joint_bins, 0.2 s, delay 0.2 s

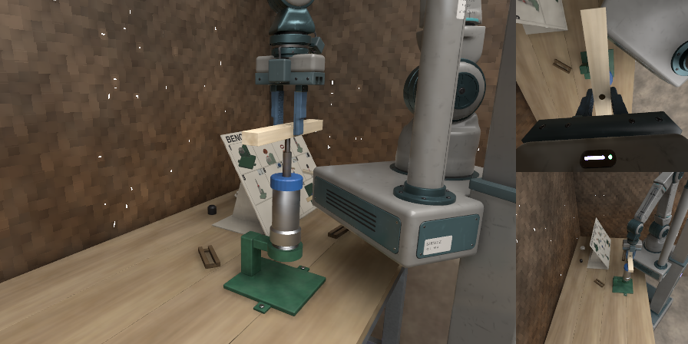R joints -76 1 11 134 0 45 138, 80 316 319, 0 0 -100, -78 -62 0, 30. Torso joints 553. Base. Camera -492 561 390, 92 -30 -24, -31 -95 0

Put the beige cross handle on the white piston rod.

128 130 128 129 127 125 129 45 128 128 128 128
